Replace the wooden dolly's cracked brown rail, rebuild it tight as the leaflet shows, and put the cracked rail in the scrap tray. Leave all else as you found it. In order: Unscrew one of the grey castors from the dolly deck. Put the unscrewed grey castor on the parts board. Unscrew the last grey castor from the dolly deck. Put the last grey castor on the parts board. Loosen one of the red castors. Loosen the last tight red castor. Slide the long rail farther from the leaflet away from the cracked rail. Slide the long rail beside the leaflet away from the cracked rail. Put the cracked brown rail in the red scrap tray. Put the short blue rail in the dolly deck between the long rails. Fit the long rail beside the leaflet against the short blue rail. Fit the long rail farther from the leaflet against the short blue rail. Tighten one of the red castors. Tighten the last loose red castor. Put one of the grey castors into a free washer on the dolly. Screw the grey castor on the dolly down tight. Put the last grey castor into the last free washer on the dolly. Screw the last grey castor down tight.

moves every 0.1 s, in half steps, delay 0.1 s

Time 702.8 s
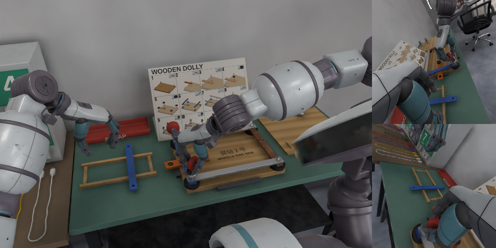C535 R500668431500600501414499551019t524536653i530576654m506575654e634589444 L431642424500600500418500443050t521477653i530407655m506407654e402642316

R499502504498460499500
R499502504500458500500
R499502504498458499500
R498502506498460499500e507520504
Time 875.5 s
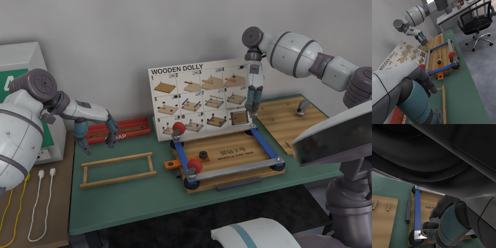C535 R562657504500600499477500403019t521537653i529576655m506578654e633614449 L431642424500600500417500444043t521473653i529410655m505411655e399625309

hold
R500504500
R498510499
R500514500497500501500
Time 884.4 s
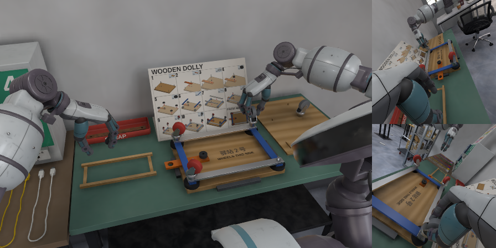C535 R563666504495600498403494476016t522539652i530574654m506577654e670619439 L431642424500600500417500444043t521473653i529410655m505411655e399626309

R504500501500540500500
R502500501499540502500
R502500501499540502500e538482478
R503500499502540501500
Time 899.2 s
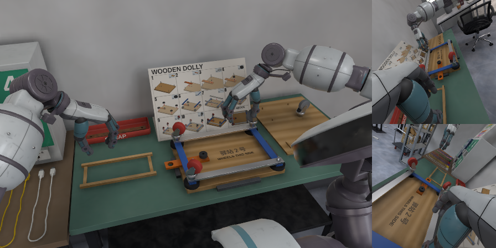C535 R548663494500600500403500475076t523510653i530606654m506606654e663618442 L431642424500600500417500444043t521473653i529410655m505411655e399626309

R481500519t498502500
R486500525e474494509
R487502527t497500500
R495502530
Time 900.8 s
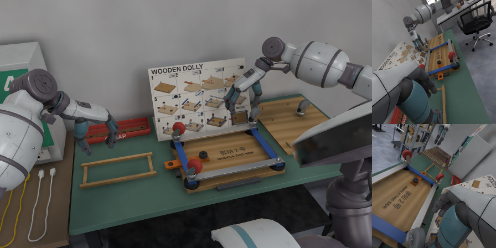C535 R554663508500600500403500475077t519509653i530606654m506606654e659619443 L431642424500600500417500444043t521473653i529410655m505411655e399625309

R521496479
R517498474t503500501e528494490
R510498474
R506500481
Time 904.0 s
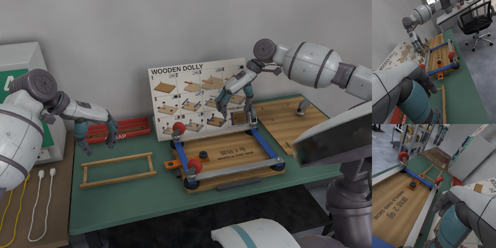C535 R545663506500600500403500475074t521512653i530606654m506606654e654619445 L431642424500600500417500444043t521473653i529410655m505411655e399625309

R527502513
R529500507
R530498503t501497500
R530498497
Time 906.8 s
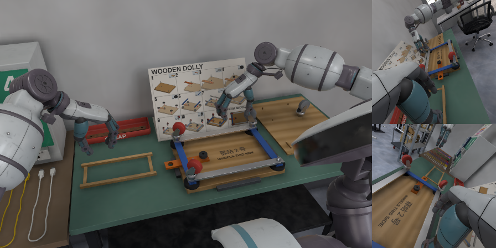C535 R544663499500600499403500476073t525513653i530606654m506606654e657619444 L431642424500600500417500444043t521473653i529410655m505411655e400625309

Rt493498500
Rt493497500
R503492499t496503500i500496500m500497500
R503478490t497504500i500494500m500493500e509484497
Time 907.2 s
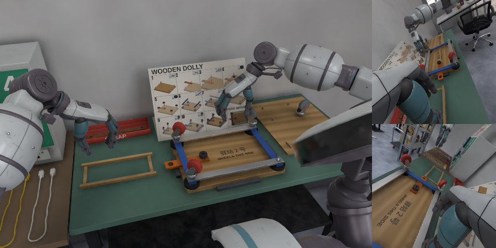C535 R544663499500600500403500476073t524513653i530606654m506606654e657619444 L431642424500600500417500444043t521473653i529410655m505411655e400625309

R506464487m500495500
R507458490500496500500t500504500i500495500m500495500
R511460497500486500500i500495500m500495500
R517472505500472500500t500499500i500499500m500500501
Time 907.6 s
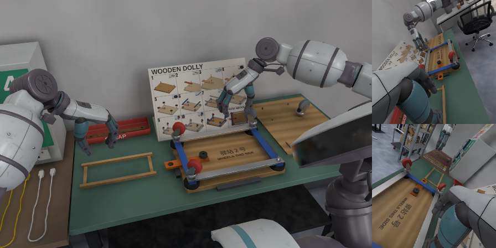C535 R545656497500600500403500474062t521517653i530599654m506600654e659615444 L431642424500600500417500444043t521473653i529410655m505411655e399626309

R522486511498464499500t501506499i500496500m500498500e473498506
R523494513498462499500t501500500i500499500
R524494512500462500500t500502500
R524498510501460498500m500499500
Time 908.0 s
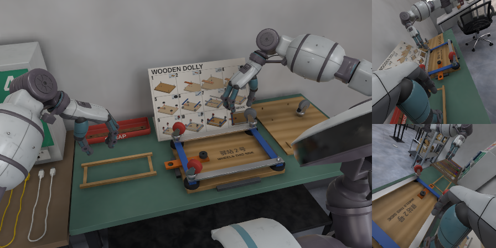C535 R549653499499600500411499454056t522520653i530596654m506598654e655615445 L431641424500600500417500444043t521473653i529410655m505411655e399625309

R526498512499460497500m500499500
R526502512499460497500e462496509
R526502512499462497500
R526500512501462498500
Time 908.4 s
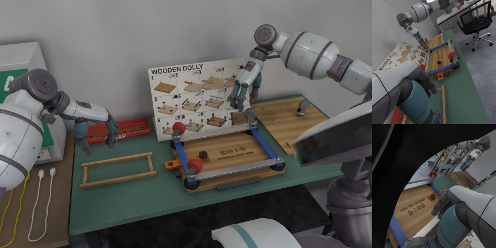C535 R554653501499600500430499429056t521520653i530596654m506597654e646616447 L431642424500600500417500444043t521473653i529410655m505411655e399626309

R526500512501460498500
R526504510501460498500
R522510509501464498500e467494504
R518518510501470498500
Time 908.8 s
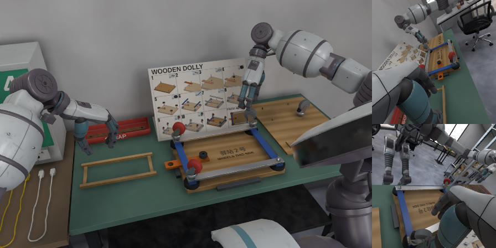C535 R559653503499600500449499414056t521520653i530596654m506596654e641616448 L431642424500600500417500444043t521473653i529410655m505411655e399626309

R513518506501478496500
hold
hold
hold
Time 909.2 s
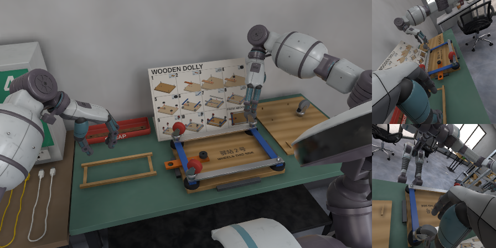C535 R562656504500600500463500407056t521520653i530596654m506596654e637616448 L431642424500600500417500444043t521473653i529410655m505411655e399625309

hold
R500512500t500503500i500497500m500497500
R500524500t500505500i500495500m500495500
R499532502
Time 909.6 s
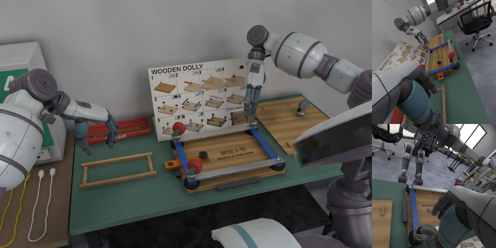C535 R562657504500600500463500407054t521521653i530595654m506595654e637616448 L431642424500600500417500444043t521473653i529410655m505411655e399625309

R499530502t500506499i500497500m500498500
R500528500t500500499i500499500m500499500
R501528498t500503500i500498500m500499500
R500530500t500499500i500500501e504508501
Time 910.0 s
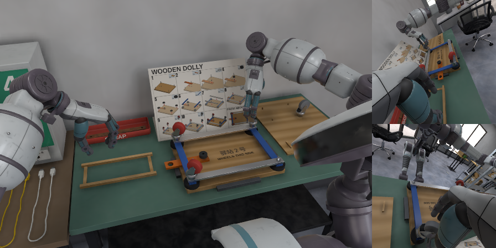C535 R562664504500600500463500407045t521525653i530591654m506591654e638620448 L431642424500600500417500444043t521473653i529410655m505411655e399625309

R500528500i500501500
R499518502t500499500i500501500
hold
R500500500
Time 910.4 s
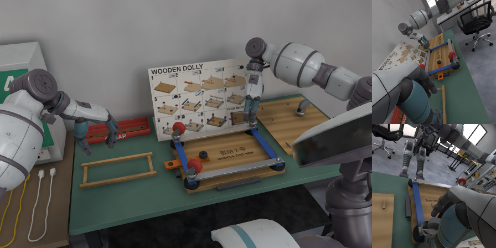C535 R562668505500600500463500407045t521525653i530591655m506591654e638621448 L431642424500600500417500444043t521473653i529410655m505411655e399626309

hold
Rt500501500i500498500m500499500
Rt500504500i500495500m500495500
hold
Rt500504500i500495500m500495500
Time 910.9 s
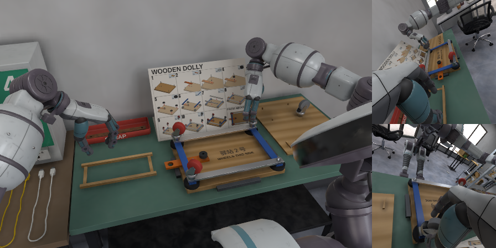C535 R562668504500600500463500407041t522527653i530588655m506588654e638622448 L431642424500600500417500444043t521473653i529410655m505411655e399626309

Rt500503500i500495500m500495500
Rt500503500i500495500m500495500
Rt500503500i500495500m500495500
Rt500503500i500495500m500495500
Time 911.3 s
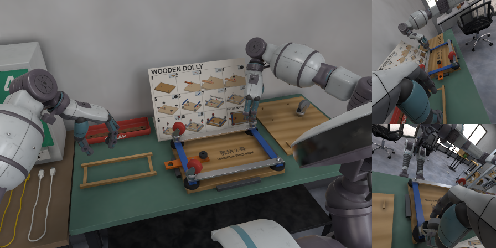C535 R562668504500600500463500407031t522531653i530582655m506583654e638622448 L431642424500600500417500444043t521473653i529410655m505411655e399626309

Rt500503500i500498500m500501500
Rt500503501i500501500
Rt500504501i500501500
Rt499504500
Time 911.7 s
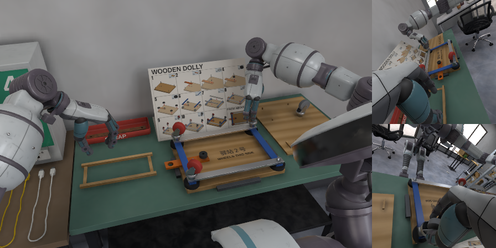C535 R562668504500600500463500407028t522534653i530582655m506583655e638622448 L431642424500600500417500444043t521473653i529410655m505411655e399626309

Rt499506500
Rt500506500
Rt501510497i500492498m500497499
Rt502520494i500485496m500493498
Rt503528489i499480493m500490496
Rt503527490i499481494
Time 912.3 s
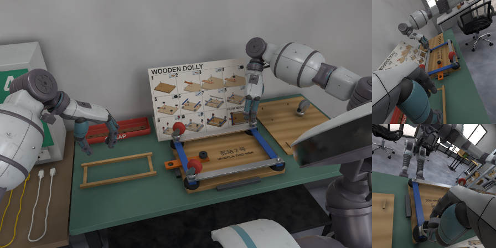C535 R562668505500600500463500407023t522539653i530581655m506582654e638622448 L431642424500600500417500444043t521473653i529410655m505411655e399626309

Rt503528490i499481494m500491497
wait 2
R500500500500514500500
R499500502500528500500
R499500502499534502500
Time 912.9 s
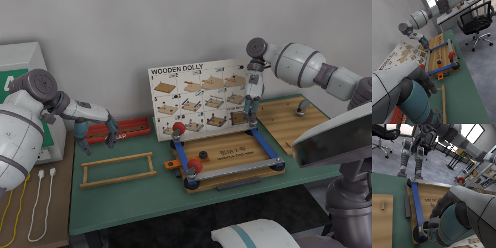C535 R562668504501600500458500409021t521539653i530579655m506581654e639622448 L431642424500600500417500444043t521473653i529410655m505411655e399626309

R499500502499536502500
R499500502500536500500e543500490
R500500500502536501500
R499500502502536501500
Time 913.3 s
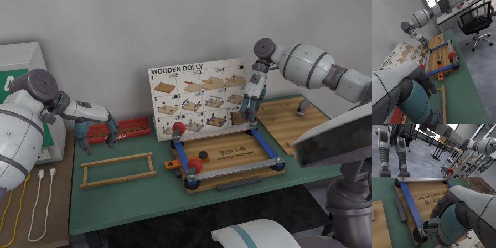C535 R562668505501600499437500422021t521539653i530579655m506582654e646623447 L431642424500600500417500444043t521473653i529410655m505411655e399626309

R501500503499536502500
R501500503499536502500e544498486
R501500503501534503500
R499500502502524501500t506528490m501490496
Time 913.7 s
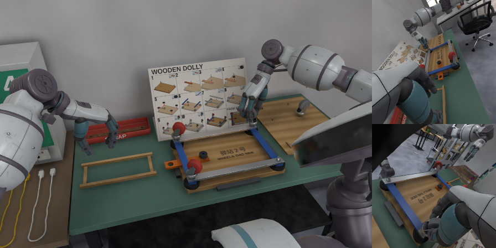C535 R563668504500600500418500442021t519539653i530579655m506582654e657623444 L431641424500600500417501444043t521473653i529410655m505411655e399625309

hold
hold
hold
R501500503500518500500t508528490
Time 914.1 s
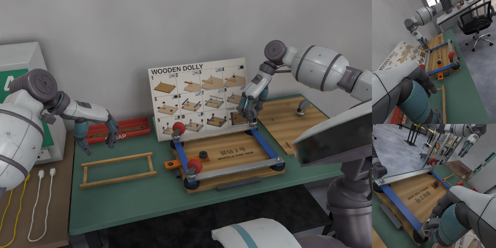C535 R562668504500600500416500446022t519539653i530579654m507583654e658623444 L431642424500600500417500444043t521473653i529410655m505411655e399625309

R501500503500534500500
R501500503502542501500
R501500503502542501500e547492483
R501500503501542503500
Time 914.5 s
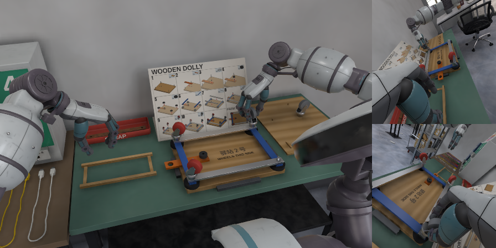C535 R563668504501600500405501468022t519539653i530578654m507583654e666622441 L431642424500600500417500444043t521473653i529410655m505411655e399625309

R503500503499540502500t509529489i499483494m499489496
R503500505499528502500
Rt512529490m500488496
hold
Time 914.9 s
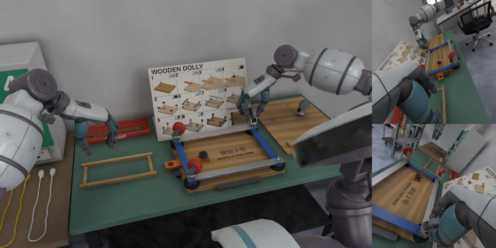C535 R563668505500600499401500486021t518539653i531579654m505583654e671622439 L431642424500600500417500444043t521473653i529410655m505411655e399626309

hold
R502500501503516499500e515488492
R502500501503532499500
R502500501500542500500
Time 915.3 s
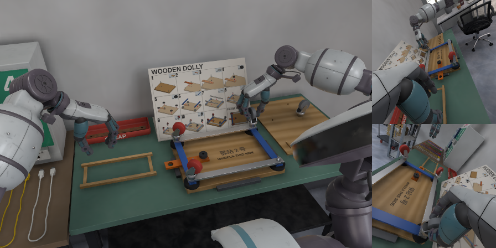C535 R563668505500600500400500496021t518539653i531578654m506583654e674620438 L431642424500600500417501444043t521473653i529410655m505411655e399625309

R504500501499540502500
R502500501500526500500t513528490m500488496
R502500501502512501500e513488493
hold
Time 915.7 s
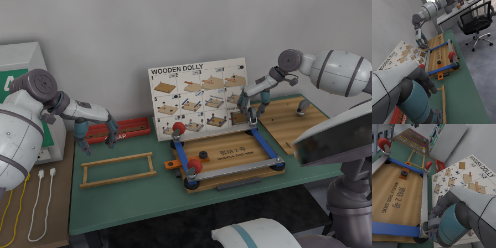C535 R563668505500600500401500514021t518539653i531578654m506583655e677619436 L431642424500600500417500444043t521473653i529410655m505411655e399625309

Rt515529490
R502500501500504500500
R502500501500518500500
R502500501500532500500
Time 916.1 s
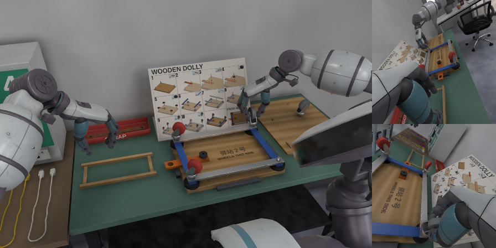C535 R563668505500600500401500517021t518539653i531578654m506583655e678618435 L431642424500600500417500444043t521473653i529410655m505411655e399625309

R504500501500538500500
R504500501500538500500t516529490
R502500501500526500500
hold
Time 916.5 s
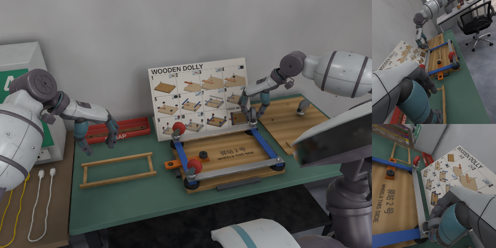C535 R563668505500600500407500537021t518539653i531578654m506584655e681616434 L431642424500600500417500444043t521473653i529410655m505411655e399625309

hold
R502500501500488500500t513522493i498487496m500490497e495498503
R502500501500474500500t505508498i499496499m500497499
R500500500500466500500t499500500i500499500m500501500
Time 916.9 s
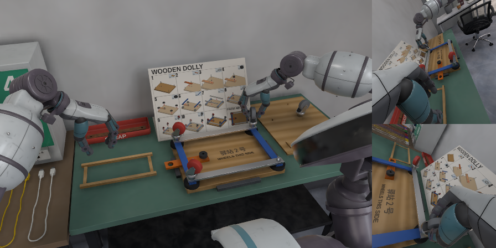C535 R563668505499600500404499529022t519539653i530579655m506583655e680616434 L431642424500600500417500444043t521473653i529410655m505411655e399625309

R500500500500466500500t499499500i501500500
R500500500500478500500t498499500m500502500
R500500500t499499500i500500499m500501500
R500488500t499497500i500502499m500503500
